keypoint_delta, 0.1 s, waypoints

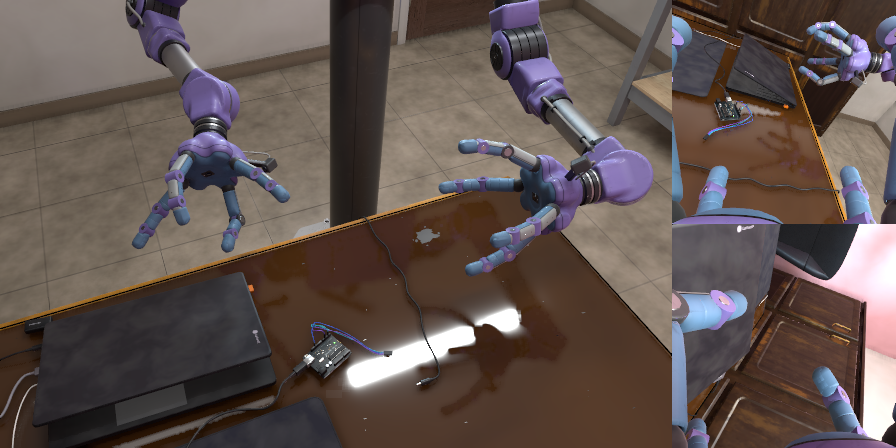R -208 709 656, 7 26 -96, -45 -85 -26, 96, tips 0 -58 179, 146 0 157, 0 57 179, -145 0 158. L 226 678 671, -97 7 -22, -15 -92 35, 195, tips 0 110 179, 110 0 179, 0 -109 179, -110 0 179. Camera 904, 0 73 69, 100 -1 0

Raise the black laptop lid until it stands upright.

R513488440477553547500554497t500497500i500500500m500503500r500500500 L500500502500500495501500497t500500500i500500500m500499500r500500500
